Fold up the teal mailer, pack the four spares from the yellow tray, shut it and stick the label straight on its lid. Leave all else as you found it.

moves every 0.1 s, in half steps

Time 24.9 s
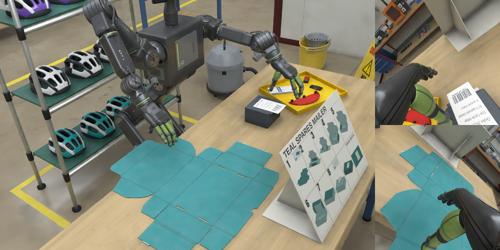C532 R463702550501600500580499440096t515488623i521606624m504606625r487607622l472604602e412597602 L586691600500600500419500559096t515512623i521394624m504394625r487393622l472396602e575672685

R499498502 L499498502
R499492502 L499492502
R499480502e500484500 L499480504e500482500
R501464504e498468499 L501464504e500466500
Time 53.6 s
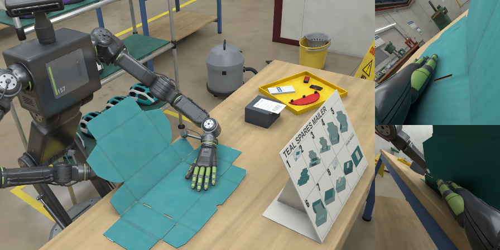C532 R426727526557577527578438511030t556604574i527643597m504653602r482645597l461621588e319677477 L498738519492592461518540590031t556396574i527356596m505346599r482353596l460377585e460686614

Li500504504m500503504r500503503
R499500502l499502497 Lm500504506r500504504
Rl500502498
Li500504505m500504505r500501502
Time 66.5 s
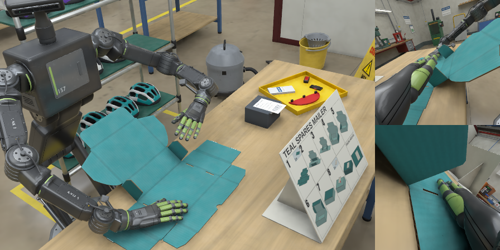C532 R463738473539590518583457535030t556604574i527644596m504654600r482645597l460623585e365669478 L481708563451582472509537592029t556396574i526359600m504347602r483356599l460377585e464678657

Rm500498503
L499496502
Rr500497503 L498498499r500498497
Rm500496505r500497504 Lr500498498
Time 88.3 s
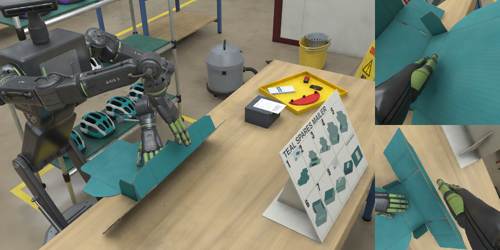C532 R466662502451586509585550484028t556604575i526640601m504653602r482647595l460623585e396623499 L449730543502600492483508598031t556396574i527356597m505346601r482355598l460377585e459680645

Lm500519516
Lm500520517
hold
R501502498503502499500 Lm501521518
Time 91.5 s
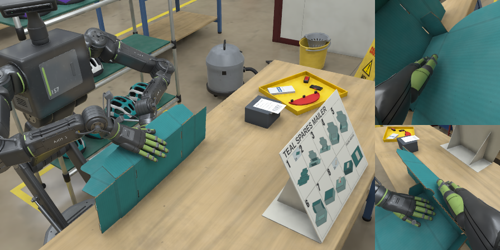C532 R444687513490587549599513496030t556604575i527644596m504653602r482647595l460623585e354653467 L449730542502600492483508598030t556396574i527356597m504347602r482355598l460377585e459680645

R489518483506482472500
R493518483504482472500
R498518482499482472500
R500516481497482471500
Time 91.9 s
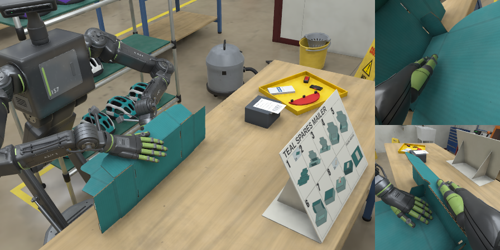C532 R443691510502587549599492510030t556604575i527643597m504653602r482647595l460623585e346660467 L449730542502600492483508598030t556396574i527356597m504347602r482355598l460377585e459680645

R505516480497482471500e482520502
R507516479495484471500
R507514481491486471500
R505516485487488472500t499500500
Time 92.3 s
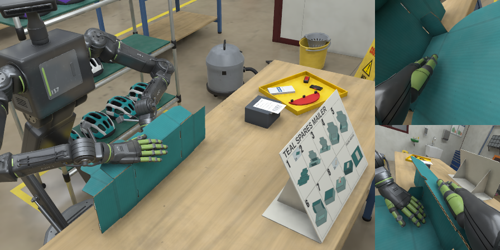C532 R445694506514588546594474522029t556604575i527643597m504653602r482647595l460623585e342665467 L449730542502600492483508598030t556396574i527356597m504347602r482355598l460377585e459680645

R504516489484490473500 Lm502519517
R500512494481492476500
R492510499476494479500t500501499
R487510502474496482500t499501499
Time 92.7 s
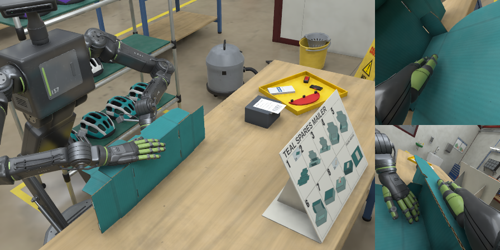C532 R445697504529590532585460534029t556604574i527644596m504653602r482647595l460623585e338668468 L449730542502600492483508598030t556396574i527356597m504346602r482355598l460377585e459680645

R491508501484498490500
Rt499500500
R497504501500498500500t501499501
hold
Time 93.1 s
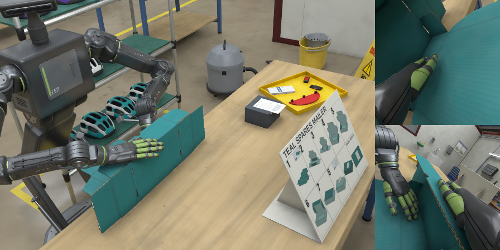C532 R445697504532591528584459536029t554605574i525645595m504653602r482647595l460623585e336668468 L449730542502600492483508598030t556396574i527356597m505346601r482355598l460377585e459680645

Rt501500501i502498503 Lm501520518
L497520508
R498502499504500506500t501499500i503497504 L497502508
R501500498507500511500t497501501i503497503 L499480508
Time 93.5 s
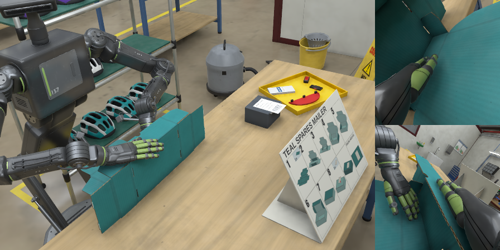C532 R445697503530591530585460535031t557603574i527645595m504653602r482647595l460623585e337668468 L449728543502600494482506598029t556396574i527356597m505349605r482355598l460377585e459680644

Rt500500501i502496504 L503472516505502504500
R499500504501498504500t493502501i501497503 L506470525489506500500m500515511
Rt496501500i500497503 L505472534477508498500m500507504
Rt501499500 L506472536472508496500m499490492
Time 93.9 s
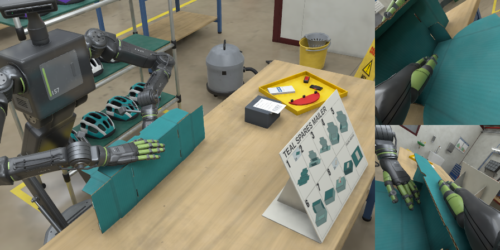C532 R445697503528591531586462535028t552605574i528643597m504653602r482647595l460623585e338667468 L451722547502598482487518597020t556396574i527356597m505366618r482355598l460377585e459676653

Ri500498503 L511476540469510498500m499482485
Rt502499500i500498503 L519478543467512497500m499483485
Rt501500500 L526482541473512499500
Rt502499500 L529484538478512501500
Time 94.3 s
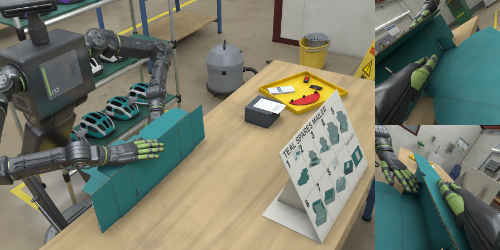C532 R445697503528591531586462535029t554604574i527643597m504653602r482647595l460623585e338667468 L455717556501592461496539592030t556396574i527356597m504348603r482355598l460377585e456668669

Ri500498502 L530486536480512502500
Rt501500500 L522490527485510501500
Rt502499500 L519492519492504499500
Rt500500501i500499502 L516494516496500499500
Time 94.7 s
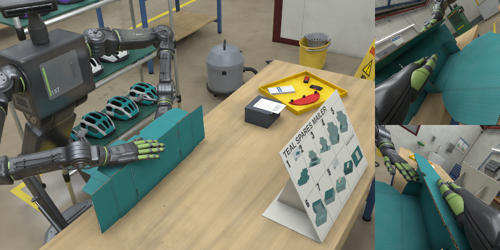C532 R445697503528591531586462535029t556604574i527643597m504653602r482647595l460623585e338667468 L461715561499588452501548588030t556396574i527356597m504347602r482355598l460377585e460652672

Rt501500501 L510496519496502501500
L510496519
Ri500496504 L510496519498502499500
Ri500495505 L509498518498504499500
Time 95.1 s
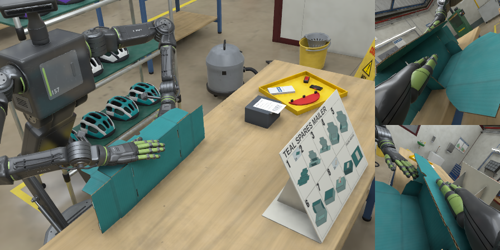C532 R445697503528591531586462535031t558603574i526644597m504653602r482647595l460623585e338667468 L463714564499586450502550586030t556396574i527356597m504347602r482355598l460377585e462643671

L509496516496504501500
Rt500500501i501499500 L512494519496504501500
L528492546e485482524
Ri502500500e504502501 L544488575503502499500e472476543
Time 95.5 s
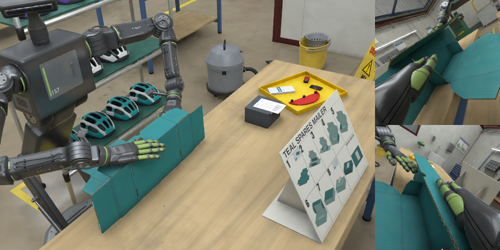C532 R445697503527591531586462535030t557603575i526643597m504653602r482647595l460623585e338667468 L469713573498585447504553585030t556396574i527356597m504347602r482355598l460377585e460639673

Rt499500500i501500500 L549488589504504499500e466482547
L548484587504504499500e461496550
Rt498501500i501499501 L538462566508504501500e457500549
Ri501498502 L528434542515504501500e457502544
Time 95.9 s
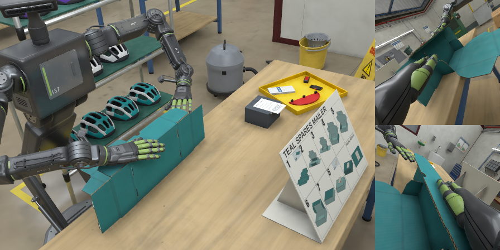C532 R445697504527591531586462535030t556604574i527643597m504653602r482647595l460623585e338667468 L478707589496587451507549587030t556396574i527356597m504347602r482355598l460377585e451637685

Ri501499501 L520418516517502500500
R498500499500500500500 L516414497517502500500
R498500499i501499502 L506432464513502498500e515486488
Rt500500501 L493462430509500499500e539480463
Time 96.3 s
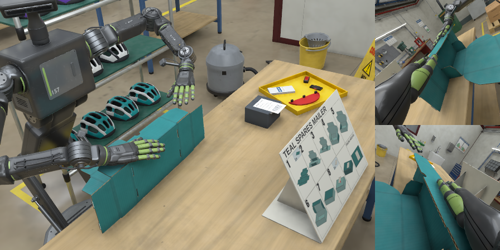C532 R445697504527591531586462535029t556604574i526643597m504653602r482647595l460623585e338668468 L481692588496592460509540591030t556396574i527356597m504347602r482355598l460377585e448635688

L486484438e534486465
Rt501499500i502498502 L491492471502500501500e514492486
Rt498500500
R495500502
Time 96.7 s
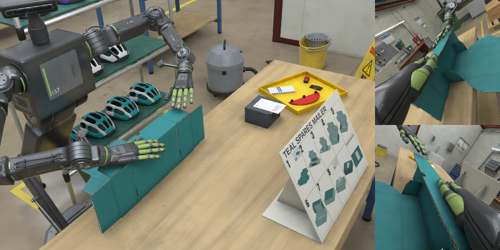C532 R445697504527591531586462535029t555604574i528643597m504653602r482647595l460623585e338668468 L480691580496593463509537592030t556396574i527356597m504347602r482355598l460377585e453633683

hold
Rt502499501i500499501
L498506499498500499500
L498536499489500500500
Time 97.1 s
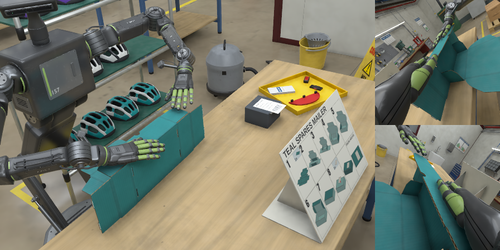C532 R445697504527591531586462535030t556604574i528643597m504653602r482647595l460623585e338668468 L480692580496592461509539592030t556396574i527356597m504347602r482355598l460377585e453634683

Rt499500501i499499502 L496566499483500500500
L491578490480500502500
L484576479480502502500i500499499
Ri500498502 L477570469478502501500
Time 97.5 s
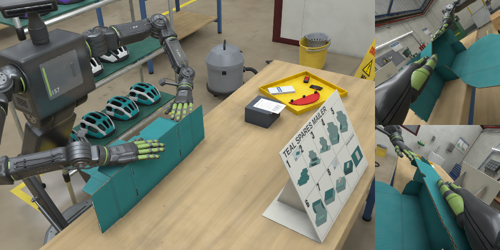C532 R445697504527591531586462535030t555604575i526644596m504653602r482647595l460623585e338668468 L478707577494586450509551586031t556396574i526355595m504347602r482355598l460377585e456641679

Ri500497503 L470560458478500501500i501500500
Ri500498502 L466548447478500501500i501501501
Rt501500500 L464534440478500501500i501502502
Ri501499501 L459516435478498501500i500503502
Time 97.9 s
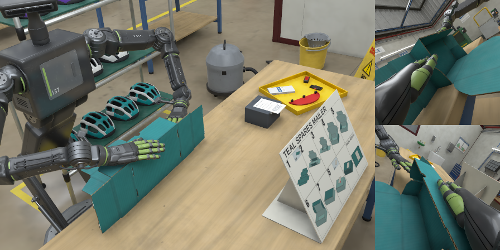C532 R445697504527591531586462535030t555604575i526643597m504653602r482647595l460623585e338668468 L471718563493575434508566574030t556396574i527357598m504347602r482355598l460377585e459654672

Rt501500499 L458500434481496500500i501502501
L457480440484496498500i500498497
L462468452485496499500
L472464467487496500500i500497496
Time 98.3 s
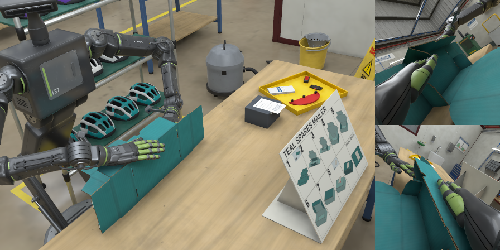C532 R445697504527591531586462535029t556604574i527643597m504653602r482647595l460623585e338668468 L463713551495566425505575566028t556396574i526359600m504348603r482355598l460377585e459664668

L481468476491496501500i500497496m501499499
Rt499500501 L489472488494498500500
L497482497498500499500
L507510511504502499500m501498498
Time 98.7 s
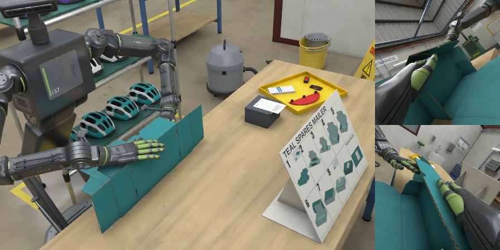C532 R445697504527591531586462535029t556604574i527643597m504653602r482647595l460623585e338668468 L461709549495564423504577564028t556396574i526359600m505347603r482355598l460377585e458665668

L515534522509504499500
L521538531511504500500
Rt500500501 L525530538511502500500
L529518551511502500500
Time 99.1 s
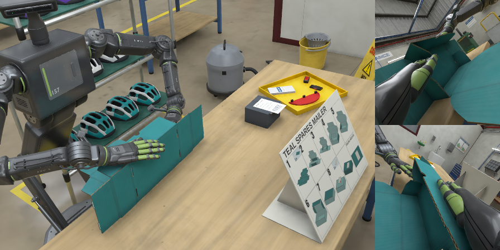C532 R445697504527591531586462535029t556604574i527643597m504653602r482647595l460623585e338668468 L467717556494570429506571570029t556396574i526359600m505346601r482355598l460377585e459662668

L531508562511504500500m499501500
Rt498501501 L531504568509504499500m499501501
Rt499500500 L526502564509502499500
Rt497501500 L514500537
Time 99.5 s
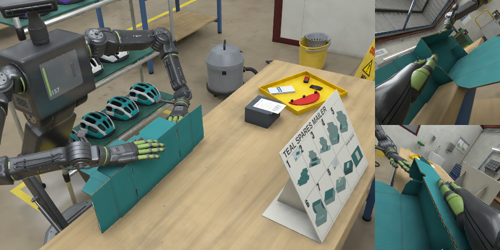C532 R445697504527591531586462535029t555604574i527643597m504653602r482647595l460623585e338668468 L473718569493574433508567574029t556396574i526359600m504347602r482355598l460377585e457655674

Rt501500500 L502498511
hold
Rt501499501
Rt502499501 L498498499
Rt501499501
hold
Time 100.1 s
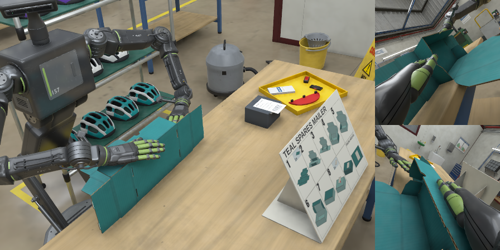C532 R445697504527591531586462535030t557604574i527643597m504653602r482647595l460623585e338668468 L473718571493575434508566574029t556396574i526359600m504347602r482355598l460377585e457654675

L498498499e492516506
Ri500500501 Le483526513
Le483526511
Le484524509
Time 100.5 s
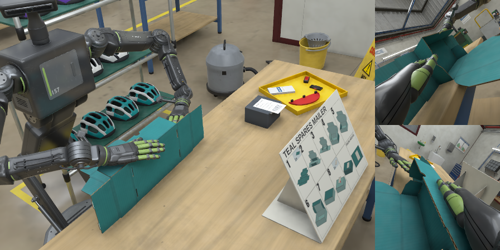C532 R445697504527591531586462535030t556604575i527644596m504653602r482647595l460623585e338668468 L473718571493575434508566574029t556396574i526359600m504347602r482355598l460377585e454658677

Ri500498503 Le485526507
Rt499500500i500497504 Le485526507
Le483528507
Le481530506
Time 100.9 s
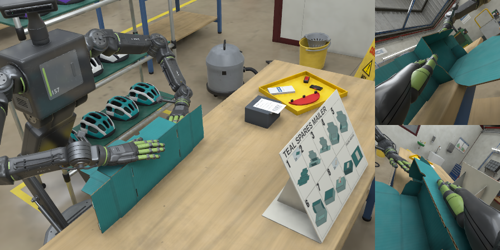C532 R445697504527591532586462535030t555604575i527644597m504653602r482647595l460623585e338668468 L473718571493575434508566574029t556396574i526359600m504347602r482355598l460377585e451664679

Ri499496503 Le478530507
Rt499500500i500500499 Le480532503
Ri499496503 Le478534501
Rt501500500i500500498 Le477536500
